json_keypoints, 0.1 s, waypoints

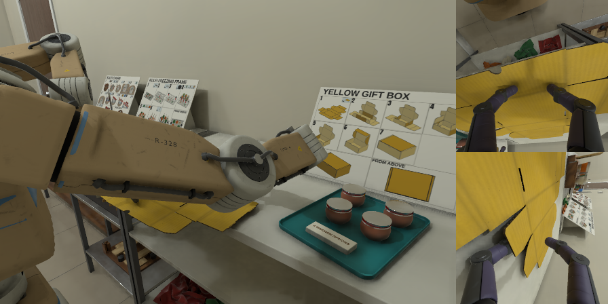R 576 -139 841, 30 81 -50, 17 47 87, 45, tips 0 -31 146, 0 30 147. L 346 57 818, 37 -9 -93, 24 97 0, 50, tips 0 34 146, 0 -33 147. Base. Camera 4 -608 1178, 71 62 -33, 65 -76 -3
{"right": {"points": [539.9, -237.0, 900.9, 570.1, -154.5, 813.0, 581.3, -124.2, 869.0], "thumb": [0.0, -31.3, 146.4], "index": [0.0, 30.0, 146.6]}, "left": {"points": [301.7, 67.2, 929.4, 353.9, 90.3, 818.3, 337.3, 22.7, 818.3], "thumb": [0.0, 33.6, 145.9], "index": [0.0, -32.7, 146.8]}, "base": [0.0, 0.0, 0.000]}

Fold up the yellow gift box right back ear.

{"right": {"points": [540.2, -236.5, 902.1, 570.3, -155.1, 813.2, 581.5, -124.1, 869.1], "thumb": [0.0, -31.2, 146.4], "index": [0.0, 30.9, 147.2]}, "left": {"points": [319.7, 65.1, 936.8, 372.2, 88.7, 825.6, 355.0, 19.6, 825.6], "thumb": [0.0, 34.5, 146.9]}, "base": [0.0, 0.1, 0.000]}
